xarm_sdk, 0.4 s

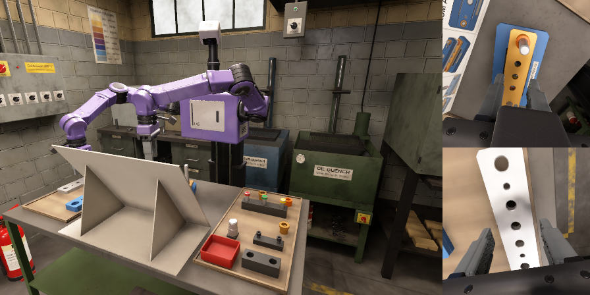R 573 -360 53, -1 0 -100, 6 -100 0, 66. L 513 -22 164, 0 0 -100, -93 -38 0, 35. Base. Camera 1122 577 453, -85 -43 -30, -45 89 -1
right.set_servo_cartesian([573.3, -359.5, 52.9, -179.8, 0.5, 3.6])
right.set_gripper_position(596)
left.set_servo_cartesian([512.8, -22.3, 164.4, -179.9, -0.3, -67.9])
left.set_gripper_position(314)
base.move(0.0, 0.0, 0.0)

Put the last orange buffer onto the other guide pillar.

right.set_servo_cartesian([573.0, -358.6, 53.5, -179.9, 0.4, 3.5])
left.set_servo_cartesian([481.6, 87.5, 166.9, -179.9, 0.1, -67.9])
left.set_gripper_position(359)
